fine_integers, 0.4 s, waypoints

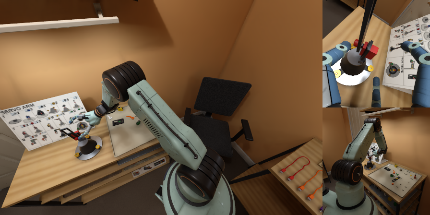R 621 224 974, 34 80 -50, 92 -40 -1, 112, tips 0 -64 147, 55 32 147, -55 32 146. Base. Head -48 48. Camera 23 151 1553, 45 -50 -74, -74 -67 0
62088,22369,97386,-19493,-12702,-11093,11154,0,-6383,14690,5518,3178,14671,-5520,3202,14644,0,0,0,-8391,8391

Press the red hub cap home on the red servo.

62680,24398,96370,-19522,-12835,-11152,11195,0,-6394,14688,5529,3176,14698,-5526,3198,14672,17,19,0,-8357,8385
